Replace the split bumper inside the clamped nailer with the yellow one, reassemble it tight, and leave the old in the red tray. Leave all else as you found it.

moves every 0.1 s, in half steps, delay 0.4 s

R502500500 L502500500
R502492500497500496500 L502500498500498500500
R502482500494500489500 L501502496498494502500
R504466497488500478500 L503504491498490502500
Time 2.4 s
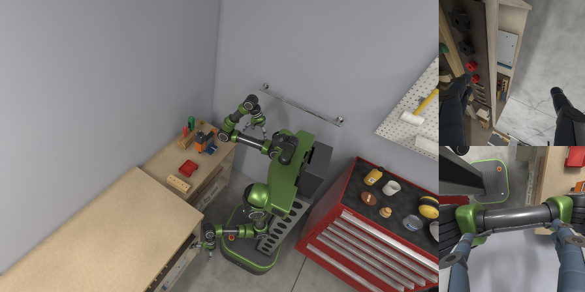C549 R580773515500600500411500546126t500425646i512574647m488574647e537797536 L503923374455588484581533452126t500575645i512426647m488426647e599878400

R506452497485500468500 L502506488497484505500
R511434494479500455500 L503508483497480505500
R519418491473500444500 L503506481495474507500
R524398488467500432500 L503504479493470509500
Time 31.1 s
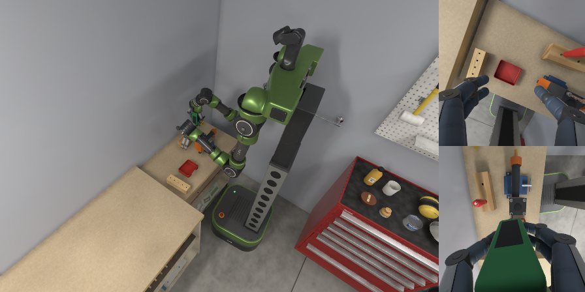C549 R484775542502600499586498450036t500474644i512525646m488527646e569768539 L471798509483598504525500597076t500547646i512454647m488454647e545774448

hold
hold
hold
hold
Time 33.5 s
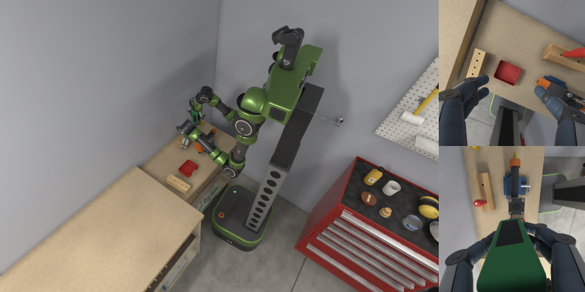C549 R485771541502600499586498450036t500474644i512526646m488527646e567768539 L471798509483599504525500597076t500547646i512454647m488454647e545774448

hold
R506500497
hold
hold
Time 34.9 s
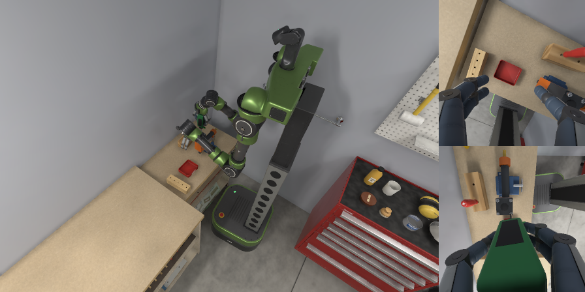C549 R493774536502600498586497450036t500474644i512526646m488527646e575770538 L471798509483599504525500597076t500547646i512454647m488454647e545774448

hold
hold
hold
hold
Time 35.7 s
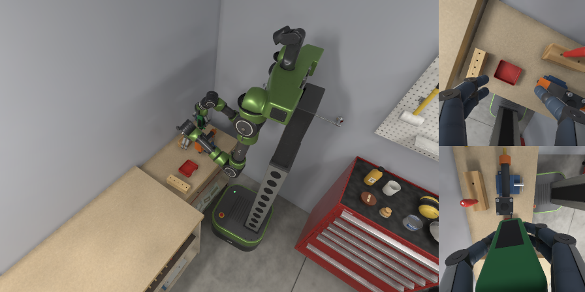C549 R493775535501600498586498450036t500474644i512526646m488527646e576771538 L471798509483598504525500597076t500547646i512454647m488454647e545774448

hold
hold
hold
hold
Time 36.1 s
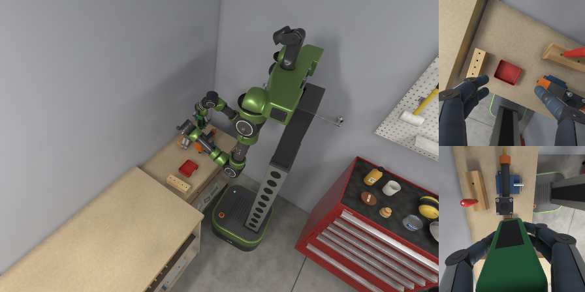C549 R493775535501600498586498450036t500474644i512526646m488527646e576770538 L471798509483598504525500597076t500547646i512454647m488454647e545774448

R504516501
hold
R504516501
hold
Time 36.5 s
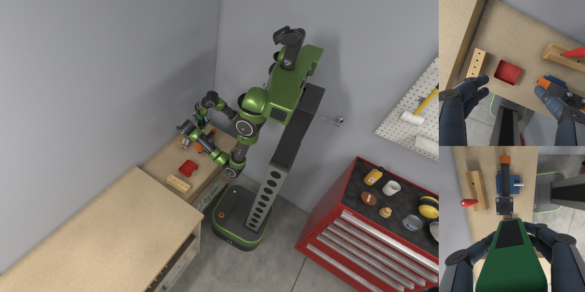C549 R493775535501600498586498450036t500474644i512526645m488527646e576770538 L471798509483598504525500597076t500547646i512454647m488454647e545774448

hold
R504516501
hold
hold
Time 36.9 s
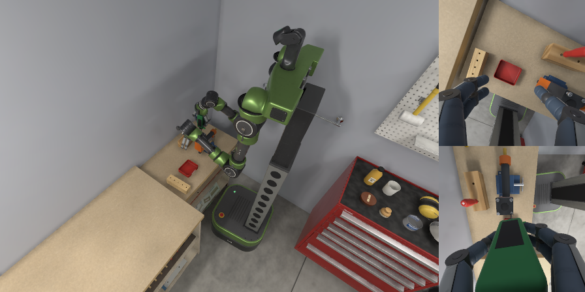C549 R493775535501600498586498450036t500474644i512526645m488527646e575770538 L471798509483598504525500597076t500547646i512454647m488454647e545774448

R504516501
hold
hold
hold
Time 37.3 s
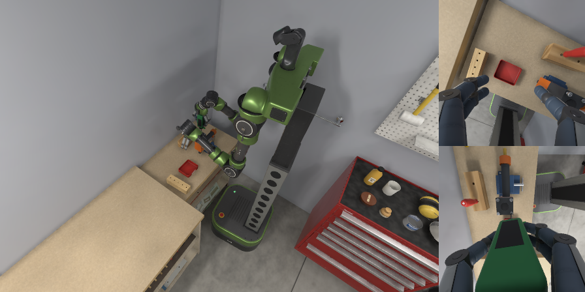C549 R493775535501600498586498450036t500474644i512526645m488527646e575770538 L471798509483598504525500597076t500547646i512454647m488454647e545774448

hold
hold
R504504499
R504494499
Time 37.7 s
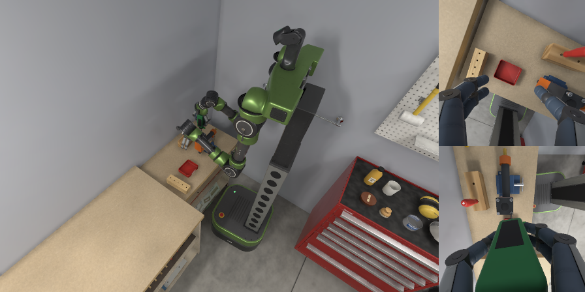C549 R493774536501600498586498450036t500474644i512526645m488527646e575770538 L471798509483598504525500597076t500547646i512454647m488454647e545774448

R504484499
R504478501
R511472508
R519474517
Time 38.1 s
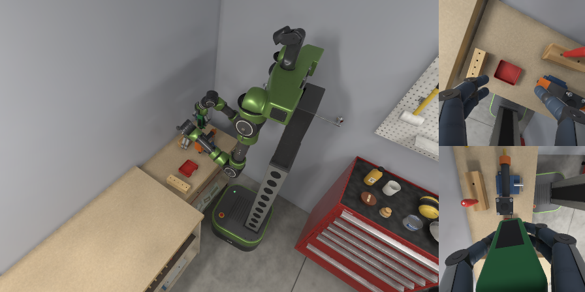C549 R493774536502600498586498450036t500474644i512526646m488527646e575770538 L471798509483598504525500597076t500547646i512454647m488454647e545774448

R530482536
R538492549
R536502547
R528508536
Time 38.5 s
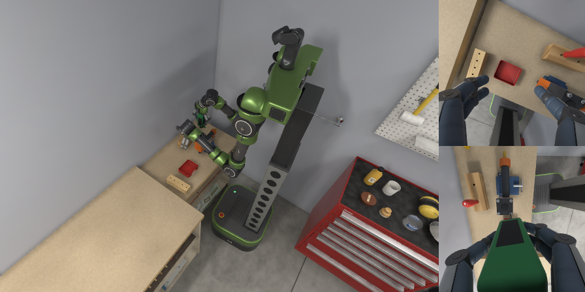C549 R493772536502600498586497450036t500474644i512526646m488528646e574770538 L471798509483599504525500597076t500547646i512454647m488454647e545774448

hold
R507502509
hold
hold
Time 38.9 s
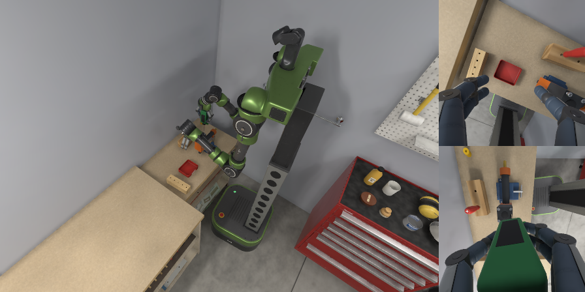C549 R498771543502600498586497450036t500474644i512526646m488528646e577771540 L471798509483599504525500597076t500547646i512454647m488454647e545774448

hold
hold
R502506502
R502514502498500500500
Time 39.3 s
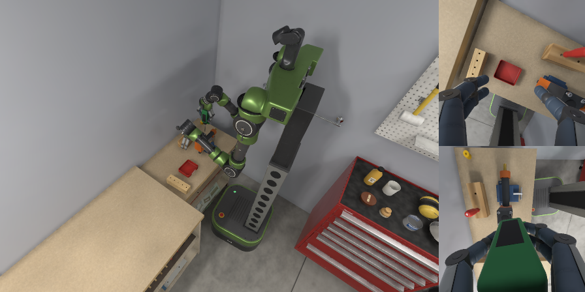C549 R499772545502600498586497450036t500474644i512526646m488528646e579771541 L471798509483598504525500597076t500547646i512454647m488454647e545774448

R504522501
R504524499
R504524499
R502522500
hold
